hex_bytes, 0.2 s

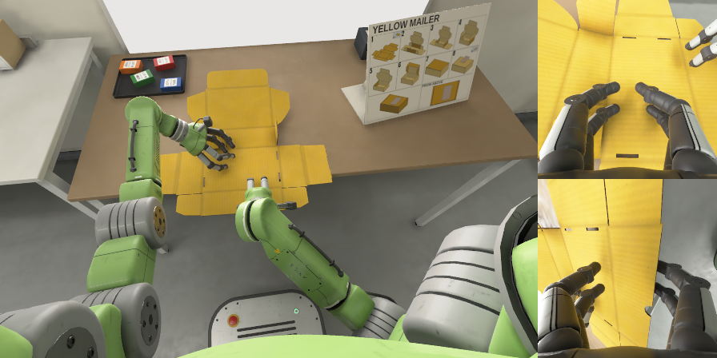R -29 682 327, -4 82 57, 7 57 -82, 72, tips 18 -44 147, 18 44 147, -18 44 147, -18 -44 147. L -129 663 475, 71 71 5, 8 -1 -100, 20, tips 19 18 147, 18 -18 147, -18 -19 146, -18 38 147. Base. Camera 1432, 0 87 50, 100 0 0

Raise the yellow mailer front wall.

8038017F97F37FF8026BC8008008008008008008008008008008008007F3803814800800800D80800800800800800800800800800800800800800800800
